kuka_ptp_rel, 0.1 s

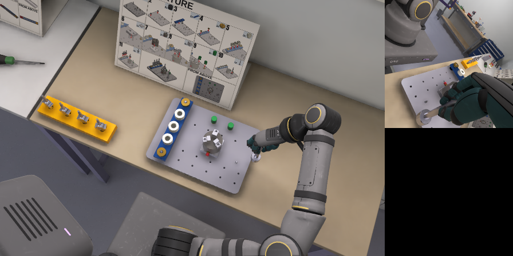R joints -103 -64 -82 86 -27 103 -91, 395 -87 141, -1 -1 -100, -37 93 0, 4, tips 11 33 104, 19 48 105, 5 51 104. Torso joints 477. Base. Camera 9 -63 1126, 34 16 -93, 44 -90 1

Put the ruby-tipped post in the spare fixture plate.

PTP_REL {A1 -0.06, A2 -0.11, A3 0.72, A4 1.86, A5 0.19, A6 -0.06, A7 -0.74}
GRIP(0.0)
